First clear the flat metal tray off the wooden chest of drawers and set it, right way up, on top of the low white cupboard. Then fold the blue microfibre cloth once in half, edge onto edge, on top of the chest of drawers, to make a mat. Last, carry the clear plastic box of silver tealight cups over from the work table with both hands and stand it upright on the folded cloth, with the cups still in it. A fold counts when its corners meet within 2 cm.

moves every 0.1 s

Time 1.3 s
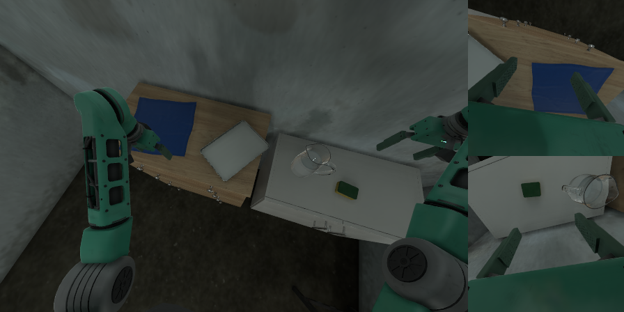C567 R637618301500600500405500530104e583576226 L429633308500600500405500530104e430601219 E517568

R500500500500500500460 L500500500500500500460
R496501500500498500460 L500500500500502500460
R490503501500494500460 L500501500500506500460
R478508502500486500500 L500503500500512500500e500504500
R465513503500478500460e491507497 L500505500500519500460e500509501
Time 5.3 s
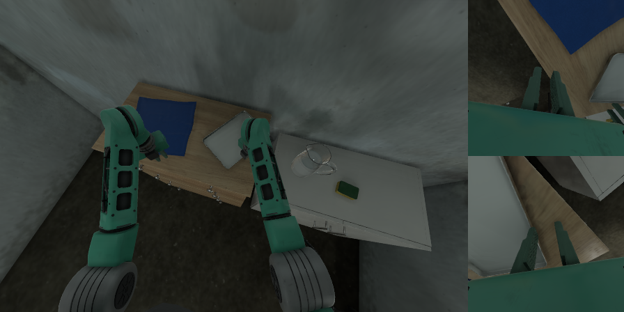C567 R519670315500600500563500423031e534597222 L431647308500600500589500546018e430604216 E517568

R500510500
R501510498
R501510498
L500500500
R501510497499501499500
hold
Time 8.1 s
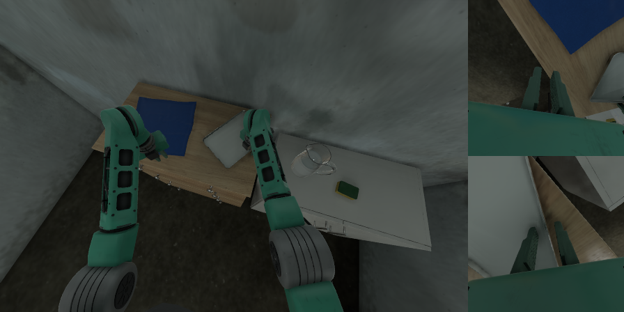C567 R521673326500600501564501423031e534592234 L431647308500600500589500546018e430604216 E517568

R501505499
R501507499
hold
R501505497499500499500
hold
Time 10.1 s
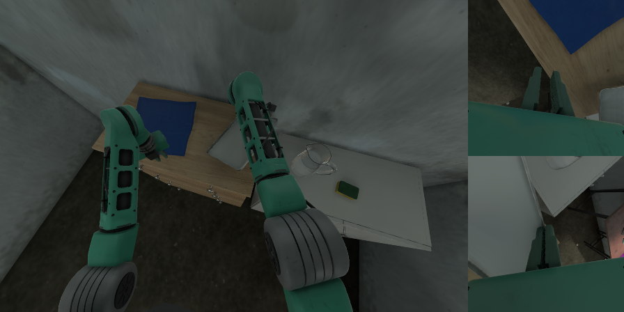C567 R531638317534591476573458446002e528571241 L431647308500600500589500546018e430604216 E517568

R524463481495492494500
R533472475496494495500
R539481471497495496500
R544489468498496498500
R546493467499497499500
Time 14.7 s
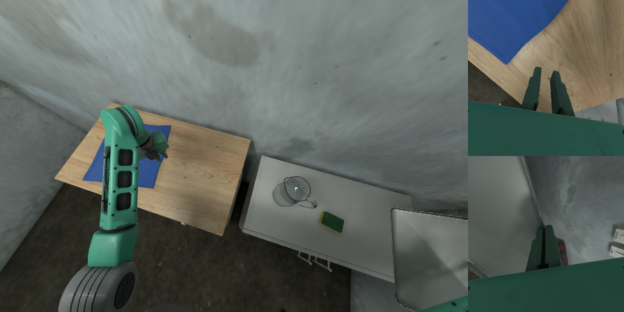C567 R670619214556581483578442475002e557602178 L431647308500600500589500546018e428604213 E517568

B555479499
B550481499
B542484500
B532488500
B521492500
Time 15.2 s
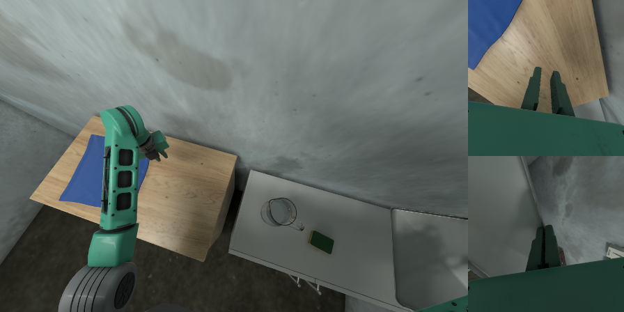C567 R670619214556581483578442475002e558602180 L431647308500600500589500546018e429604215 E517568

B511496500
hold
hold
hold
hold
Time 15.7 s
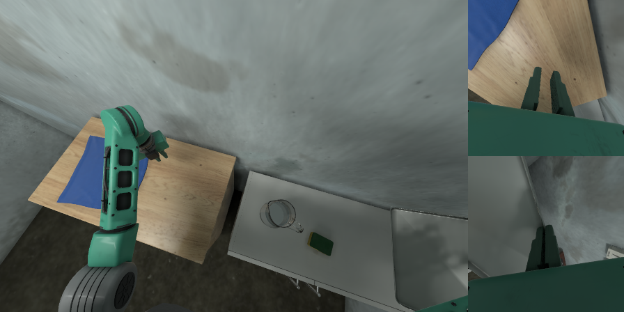C567 R670619214556581483578442476002e559602181 L431647308500600500589500546018e430604216 E517568

hold
hold
R500501500
R500506500
R500515500
R500530500
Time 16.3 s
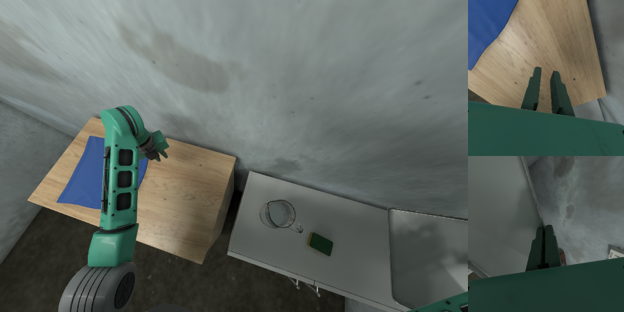C567 R670623214556581483578442475002e558603180 L431647308500600500589500546018e430604216 E517568

R500543500
R500551500
R500554500
R501554500500500501500
R502553499501500503500
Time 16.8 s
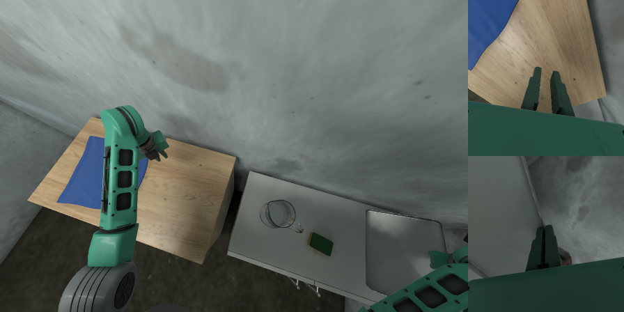C567 R671650214555582482578443475002e555611178 L431647308500600500589500546018e430604216 E517568

R504550499501499505500
R505547499502499507500
R505545499503500508500
R505546498503500508500
R505546498503499508500
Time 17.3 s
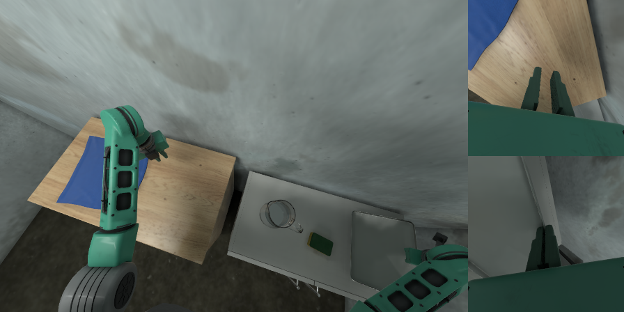C567 R673675213544589486585454473002e560614180 L431647308500600500589500546018e430604216 E517568

R505545499503499509500
R506541499503500510500
R506538499503500511500
R506534498504500512500
R505533498505500514500
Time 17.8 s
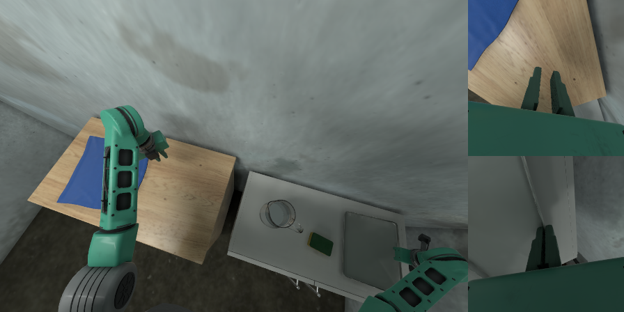C567 R676696212527596491592472471002e572614183 L431647308500600500589500546018e430604216 E517568

R504530499505500514500
R503526500504500514500
R501524500504500513500
R501522499503500512500
R501516499502499509500
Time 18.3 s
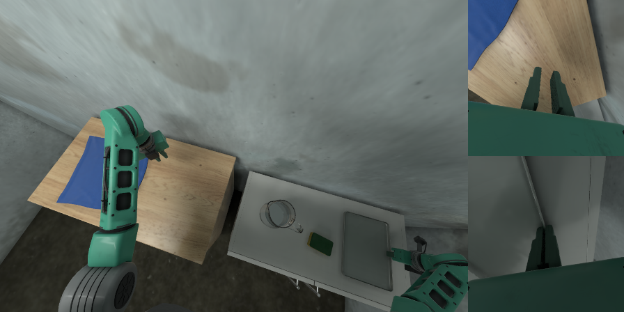C567 R677709212503600499595497470002e591608187 L431647308500600500589500546018e430604216 E517568

R501509500501500506500
R499504500501500503500
R499501500
hold
hold
hold
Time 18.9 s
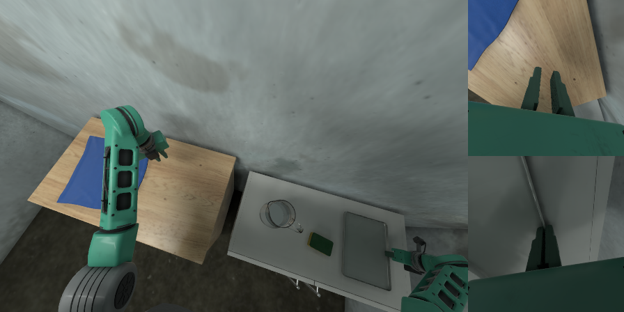C567 R677711212500600500595501470002e597605187 L431647308500600500589500546018e430604216 E517568

R500499500500500499524
R500498500
R500497500
hold
R501497500
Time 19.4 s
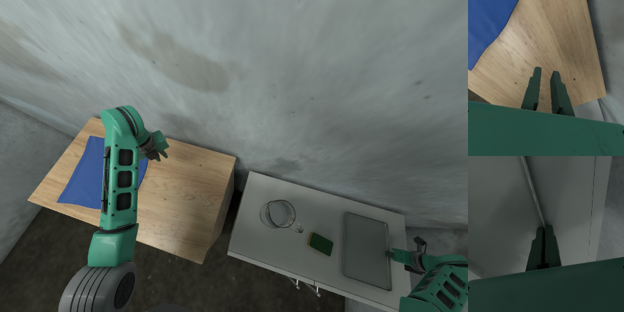C567 R677710212501600500596499470002e595606187 L431647308500600500589500546018e430604216 E517568

hold
hold
R499500500500500501500
hold
hold
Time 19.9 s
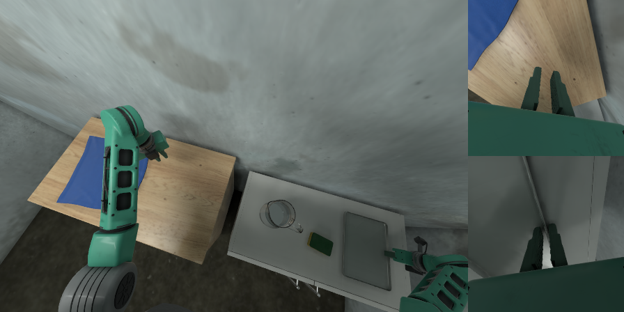C567 R677710212500600500595500470017e595606187 L431647308500600500589500546018e430604216 E517568

hold
hold
hold
R501492500
R500483500
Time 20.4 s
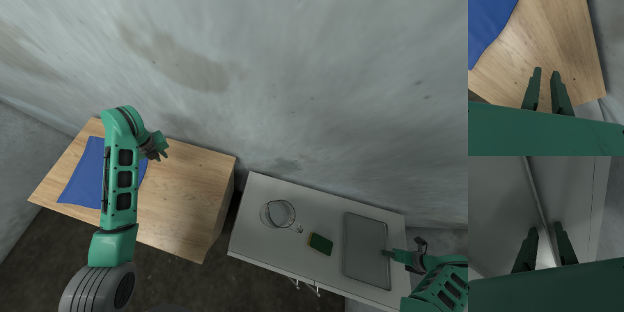C567 R677709212500600500595500470030e595605187 L431647308500600500589500546018e430604216 E517568

R498468501
R491460504500501500500
R478460511500504500500
R463468517500507501500
R453477520500509501500
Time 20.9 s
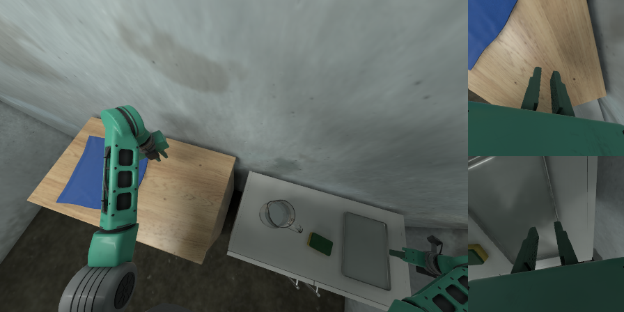C567 R669691216501600500594499465030e581608185 L431647308500600500589500546018e430604216 E517568

R451481522499509501500
R450482523499509501500
R450482523500509501500
R449483522500509501500
R449483522500509501500
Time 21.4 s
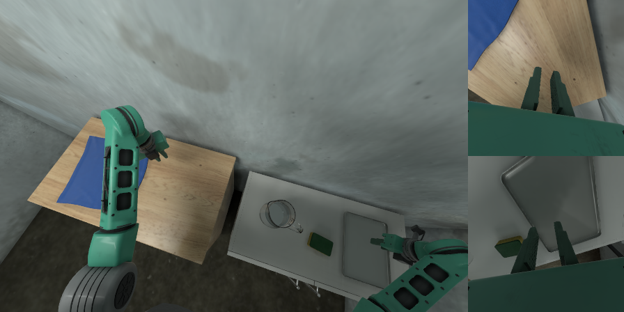C567 R644681227501600500587499451030e561611181 L431647308500600500589501546018e430604216 E517568

R449482524500509501500
R450483523500509501500
R449483523500509501500
R449483523500509501500
R449482523500509501500
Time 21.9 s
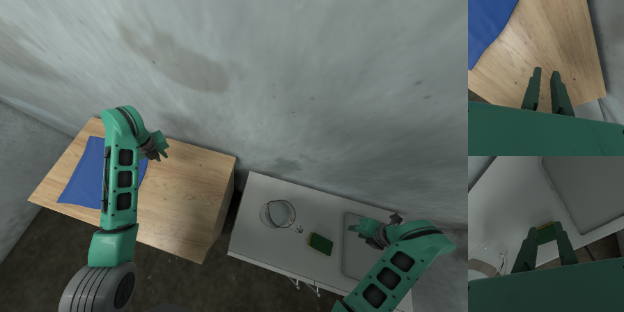C567 R618672239501600500578499438030e547611176 L431647308500600500589501546018e430604216 E517568

R450482523500509501500
R449482523500509501500
R449483523500509501500e493496493
R450483523500509501500e496495495
R449482523500509501500e498496497
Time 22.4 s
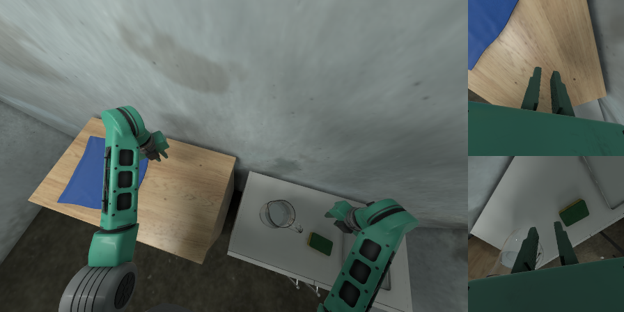C567 R593663251501600500567500426030e542610171 L431648308500600500589501546018e430604216 E517568

R449483523500509501500e500498500
R450483522500509501500e501499503
R451482523500509500500e502497507 Le500501500
R451482523500509500500
R452483522500508501500
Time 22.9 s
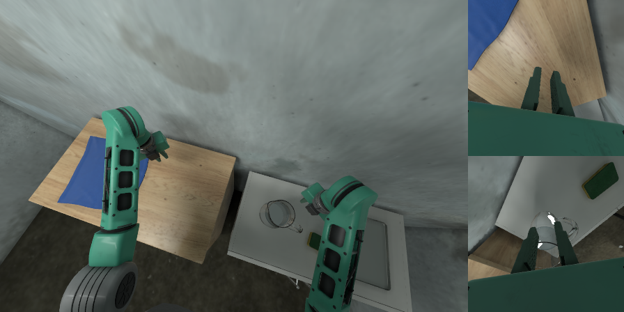C567 R567654263501600500554499416030e543609173 L431648308500600500589500546018e430605216 E517568

R455485520500508501500
R467488515500506501500
R479492509500504501500
R490496504
hold
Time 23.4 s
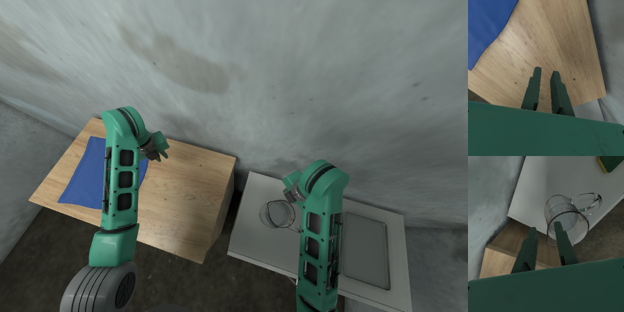C567 R552648270500600500546500411030e543608179 L431648308500600500589500546018e430605216 E517568

hold
hold
B499502500
B497507501
B495514502
B493521503
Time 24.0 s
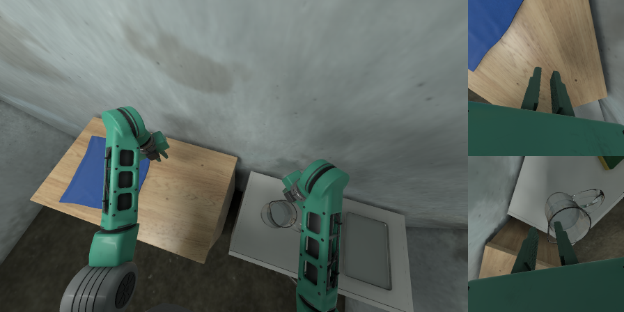C567 R552648270500600500546500411030e543608179 L431648308500600500589500546018e430605216 E517568

B491529504
B489535505
B487541506
B485547507
B483552508
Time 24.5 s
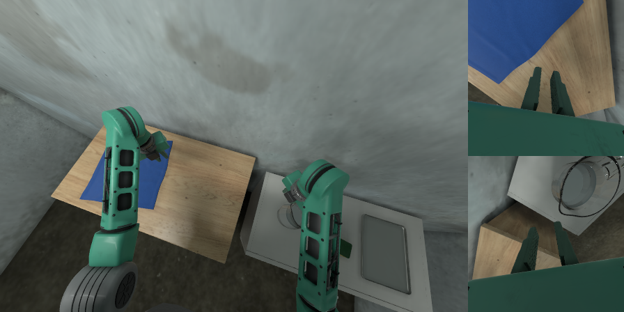C567 R552648270500600500546500411030e543608179 L431648308500600500589500546018e430605216 E517568

B481557508
B480561508
B479565509
B478567510
B478568510
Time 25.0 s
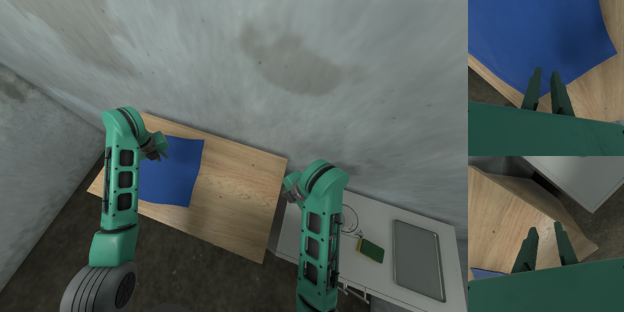C567 R552648270500600500546500411030e543608179 L431648308500600500589500546018e430605216 E517568

B478567510
B478568510
B478568510
B479565509
B479563509
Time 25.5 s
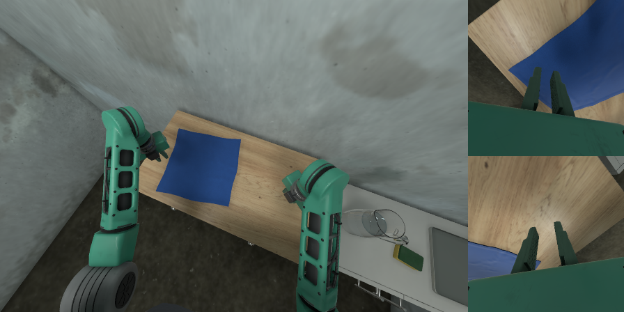C567 R552648270500600500546500411030e543608179 L431648308500600500589500546018e430605216 E517568

B481559508
B482556508
B483552508
B485547507
B487540506
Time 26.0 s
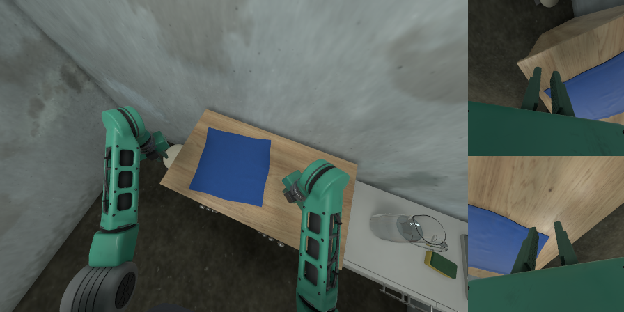C567 R551648270500600500546500411030e543608179 L430648308500600500589500546018e430605216 E517568

B489534505
B491527504
B494521503
B496514502
hold
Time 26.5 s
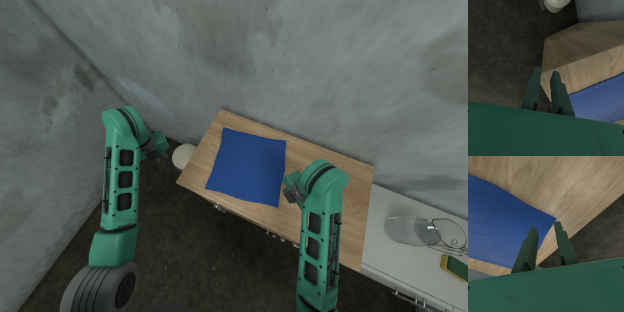C567 R551648270500600500546500411030e543608179 L431648308500600500589500546018e430605216 E517568

R501500500
hold
hold
hold
hold
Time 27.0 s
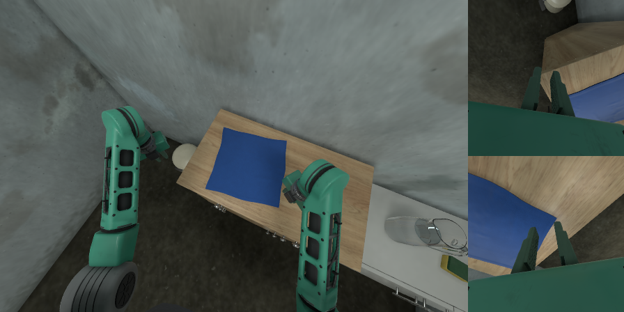C567 R552648270500600500546500411030e543608179 L431648308500600500589500546018e430605216 E517568

hold
R499502499500500500496 L506502498
R498505498500501500500 L514505496500501500500
R498511496500502500500 L526511492500502500500
R497515494500503500500 L536515489500503500500
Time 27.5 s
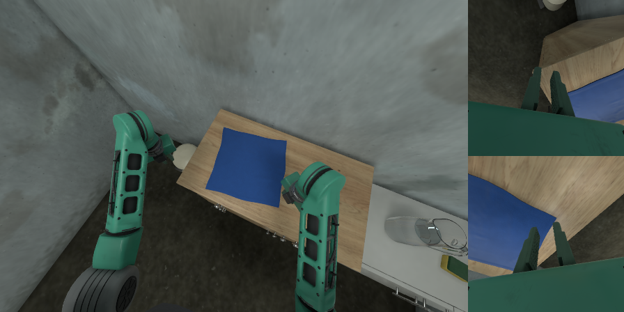C567 R551651269500600500545500410026e543609178 L438651306499600500589501545018e430606214 E517568

R496517493500503500500 L545518486500503500500
R495518492500503500500 L548518486500503500500
R495518493500504500500 L548519486500503499500
R495518493500504500500 L547519486500504499500
R495518493500503500500 L546518487500504499500
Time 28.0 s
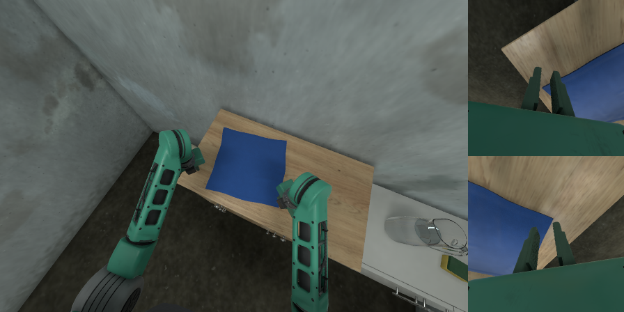C567 R548661265500600500539500408026e543613173 L463661298499600500592501539018e431611210 E517568

R495516494500503500500 L542516488500503499500
R497512495 L532512491500502499500
R498507497 L520508494
R499504499501501500500 L509504497
hold
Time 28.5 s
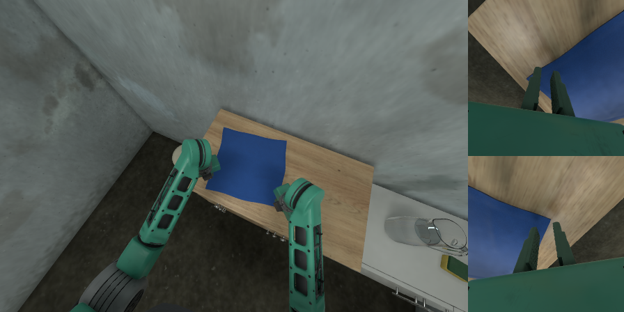C567 R547665263500600500536500407026e542615170 L475665295500600500593500537018e432613211 E517568

L500500500
hold
hold
R500495500500496500500 L497495489500496500500
R500492499500491500500 L495492477500492500500
R500498499499489500500 L494498470500490500500e487497474
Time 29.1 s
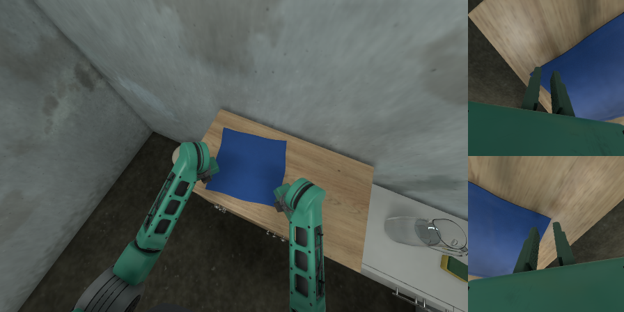C567 R547664263500600501542500409026e542615170 L473664290500600500591500542018e430613207 E517568

R500506499499490500500 L494506472500490500500e487499476
R500506500500494500500 L496506483e491500484
L499503494500498500500e497501495
Le500499500
R500500501
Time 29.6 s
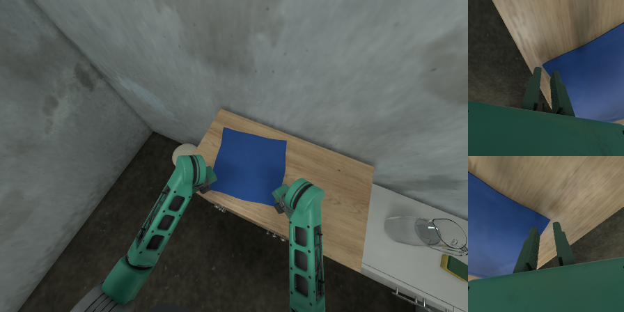C567 R547665263500600500550500413026e542615169 L472666283500600500587499550018e426613200 E517568

hold
R500503500501499501500 L499503500501500499500
R500508501504499502500 L500509500503499496500
R499514500506500503500 L500515499504499493500
R499519500506500504500 L500519499504500492500
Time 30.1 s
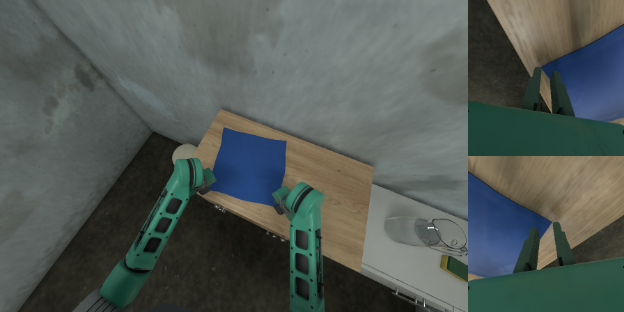C567 R547669263498600505550505414026e542616167 L472669283506600504586493550018e425614197 E517568

R500518501504500503500 L500518500504500494500
R500514501 L500514501
R500508500501500500500 L500508500
hold
L500503500
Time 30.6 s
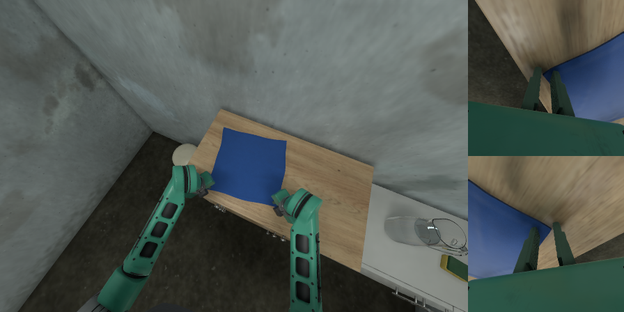C567 R547674264495600509550510414026e542618164 L472675283511599507585487550018e423616193 E517568

hold
hold
R499503502500500500490 L501503501500500500482
R497504504500500500490 L503503502
R496505505500500500490 L504504502
R496505505 L504505502
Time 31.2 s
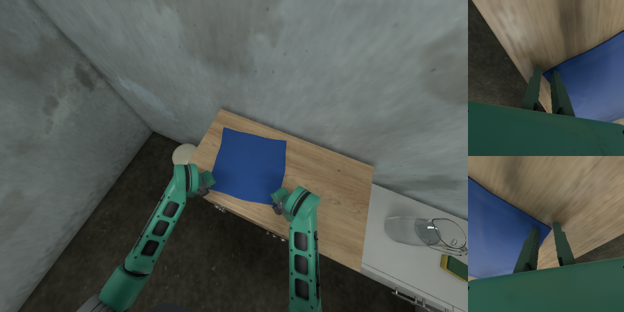C567 R546674265495600508550509414026e542618166 L473675283511599507585488550017e424616194 E517568

R497506504
R499505502500500500490 L501504501
R500504499500500500492
R500504498500500500492
R500504498500500500492
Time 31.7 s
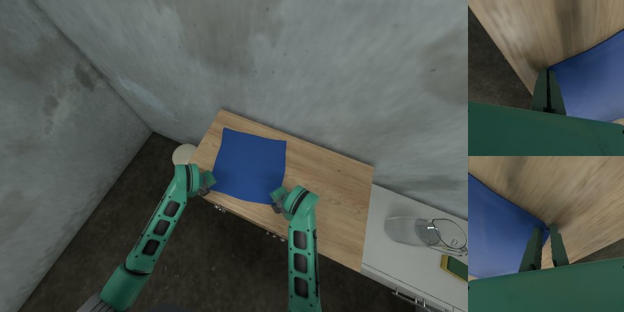C567 R545675266495599509550510414014e542618166 L474675284511599507585487550002e424616195 E517568

R500504498499500500492
R500503498499500500494
hold
hold
hold
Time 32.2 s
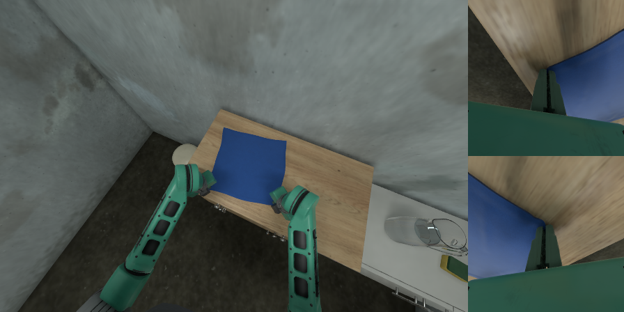C567 R545675266495599509550510414003e542618166 L473675284511599507585487550002e424616195 E517568

hold
R501498498498501499500 L500498499498499502500
R501493499497502498500 L500492500497499503500
R502484502495503497500 L500483503496498506500
R503475507493505497500 L500475507495495508500
R504469515495511498500 L503470515495488507500
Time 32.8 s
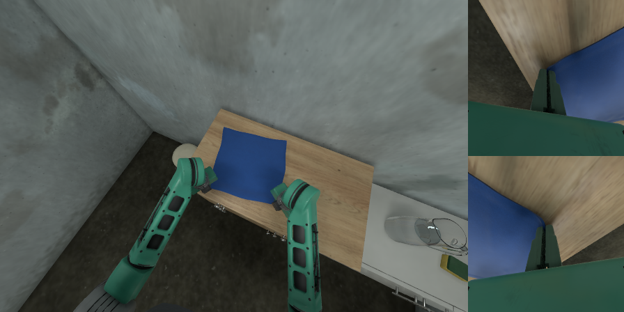C567 R546669267499600503547503412003e542617172 L473669285504600502584496554002e427615201 E517568

R506469522497519499500 L506469523497481504500
R507473526498524499500 L507473529499476501500
R508477529499525499500 L508478532500474500500
R508483530500526500500 L508483533500474500500
R509489530500526500500 L509488532500474500500
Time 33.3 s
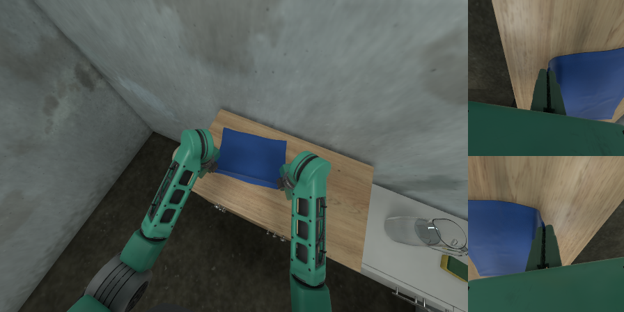C567 R550656280500600500508500400003e544613188 L477656299500600500556500583002e435612217 E517568

R509493529500526500500 L508493532500474500500
R508495530500526500500 L508495532500474500500
R508498529500526500500 L508498532500474500500
R508501529501526500500 L508501532501474500500
R508504529501526500500 L508504531501474500500
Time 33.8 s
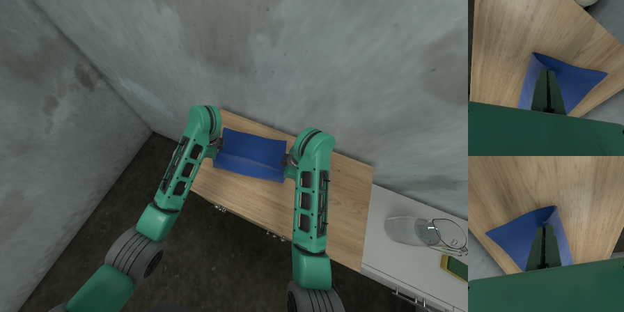C567 R554654296500600500462500408003e546611204 L482654316500600500512500599002e442611232 E517568

R508507529500526499500 L508506531500474500500
R508509531500526499500 L509509534500474500500
R509512533501526500500 L509512536501474500500
R509515533501525500500 L510515535501475500500
R509516531501523500500 L509516533501477499500
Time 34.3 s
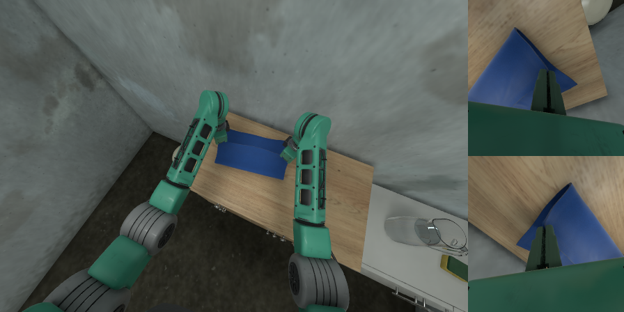C567 R559660312500600499424499435003e548608219 L487660333499600499466500594002e449608248 E517568

R507512524501517500500 L507512527501483499500
R504508515501511500500 L504508517501489500500
R501505506 L502505507501494500500
R500502502
hold
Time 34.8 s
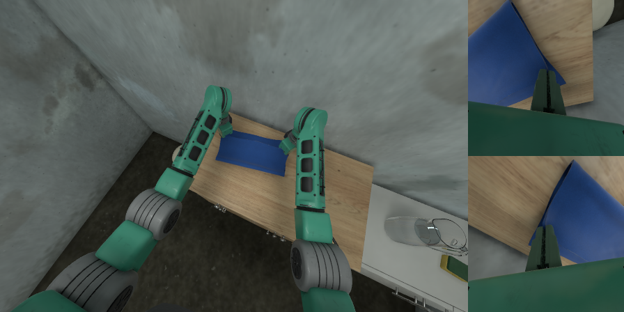C567 R561663319500600500414500450003e549605225 L489663341500600500449500586002e451606255 E517568

hold
hold
R500503506502500499500 L501502506
R501505514505500499500 L501505513502500499500
R502509525509500498500 L502508524505500499500
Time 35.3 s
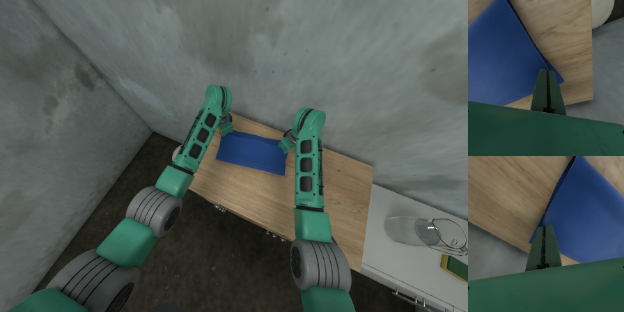C567 R561665323501600505414503449003e549605226 L489665345501600502449498586002e451605256 E517568

R503511533512500497500 L502512531506499498500
R502515532512500497500 L502515531506499498500
R502514527511500498500 L501515526506500499500
R502513518508500498500 L502513517505500499500
R502510511505500498500 L502509511
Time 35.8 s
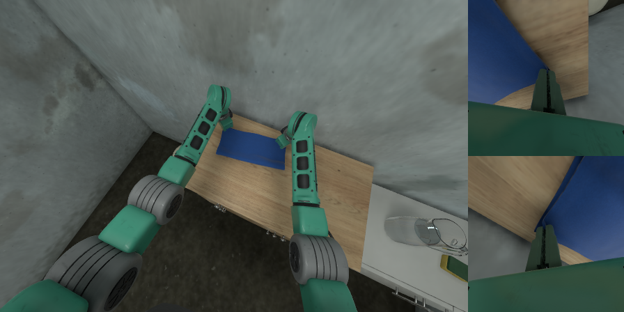C567 R562671336506598521414516451003e549606229 L490672357503599510449492586002e453601263 E517568

R500504506503500499500 L500504506
L500501503501500500500
hold
hold
R501500501
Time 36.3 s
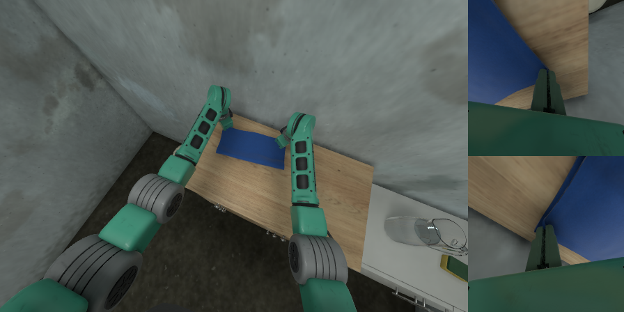C567 R562672337506597523414517451003e548606228 L490672358503599512449492586002e453601264 E517568

hold
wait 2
R500499500500500500523 L500499500500500500524
R500498499 L500497500
R500494498 L500494500
R499490497 L499490499
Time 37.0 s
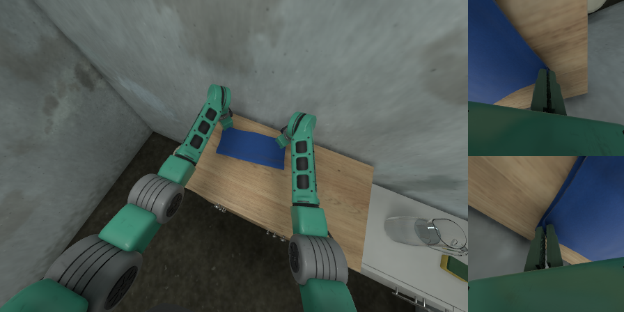C567 R562671337506597523414517451008e549606228 L491671358503599511449492586005e453601264 E517568

R499481495 L499480497
R498472492 L498471494
R496463487 L497464487
R495461483 L496462481
R496468484e499503493 L496468481e496501486
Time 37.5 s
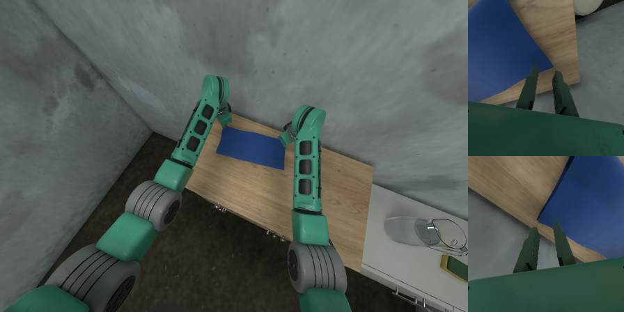C567 R561656332506597523414517451026e548608223 L489656353503599512449491586026e451603259 E517568

R498479489 L497478487
R499489495 L499489494
hold
hold
hold
